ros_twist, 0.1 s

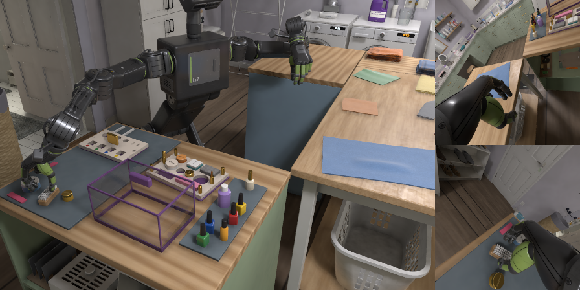R 373 -755 67, 0 0 -100, -70 -71 0, 42, tips 15 18 124, 24 75 125, 6 75 126, -10 40 66, -21 39 60. L 400 249 204, 1 0 -100, -91 42 -1, 32, tips 15 -23 124, 24 -70 125, 7 -70 125, -10 -41 66, -21 -39 60. Base. Camera 1352 -825 698, -70 50 -50, 58 82 1

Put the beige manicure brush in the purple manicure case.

right_twist: {linear: {x: -0.003, y: 0.003, z: -0.014}, angular: {x: 0.00, y: 0.00, z: 0.00}}
right_gripper: {position: 0.041}
right_thumb: {thumb_x: 0.000, thumb_y: 0.000, thumb_z: 0.000}
right_index: {index_x: 0.000, index_y: 0.000, index_z: 0.000}
right_middle: {middle_x: 0.000, middle_y: 0.000, middle_z: 0.000}
right_ring: {ring_x: 0.000, ring_y: 0.000, ring_z: 0.000}
right_little: {little_x: 0.000, little_y: 0.000, little_z: 0.000}
left_twist: {linear: {x: 0.000, y: 0.000, z: 0.000}, angular: {x: 0.00, y: 0.00, z: 0.00}}
left_gripper: {position: 0.032}
left_thumb: {thumb_x: 0.000, thumb_y: 0.000, thumb_z: 0.000}
left_index: {index_x: 0.000, index_y: 0.000, index_z: 0.000}
left_middle: {middle_x: 0.000, middle_y: 0.000, middle_z: 0.000}
left_ring: {ring_x: 0.000, ring_y: 0.000, ring_z: 0.000}
left_little: {little_x: 0.000, little_y: 0.000, little_z: 0.000}
cmd_vel: {linear: {x: 0.000, y: 0.000}, angular: {z: 0.00}}
